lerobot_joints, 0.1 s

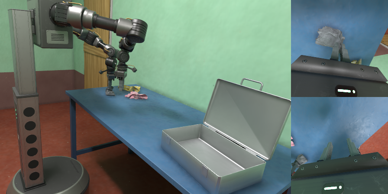R joints 82 42 -110 117 -70 -17 24, 413 -278 162, 0 0 -100, -65 -76 0, 46. L joints 69 5 -104 66 -74 -20 136, 530 115 69, 6 17 -98, 29 94 18, 7. Torso joints 880. Base. Camera -301 -1501 541, 57 77 -29, 81 -58 8
{"right_j1.pos": 81.8, "right_j2.pos": 41.7, "right_j3.pos": -110.3, "right_j4.pos": 117.3, "right_j5.pos": -69.7, "right_j6.pos": -17.2, "right_j7.pos": 24.4, "right_grip.pos": 42, "left_j1.pos": 69.4, "left_j2.pos": 4.7, "left_j3.pos": -104.4, "left_j4.pos": 65.6, "left_j5.pos": -74.1, "left_j6.pos": -20.1, "left_j7.pos": 136.0, "left_grip.pos": 7, "t1.pos": 879.9, "forward.pos": 0.0, "left.pos": 0.0, "turn_left.pos": 0.0}

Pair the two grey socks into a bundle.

{"right_j1.pos": 81.9, "right_j2.pos": 41.7, "right_j3.pos": -110.3, "right_j4.pos": 117.3, "right_j5.pos": -69.7, "right_j6.pos": -17.2, "right_j7.pos": 24.4, "right_grip.pos": 42, "left_j1.pos": 70.3, "left_j2.pos": 0.9, "left_j3.pos": -108.7, "left_j4.pos": 64.4, "left_j5.pos": -74.3, "left_j6.pos": -19.7, "left_j7.pos": 136.8, "left_grip.pos": 4, "t1.pos": 879.8, "forward.pos": 0.0, "left.pos": 0.0, "turn_left.pos": 0.0}
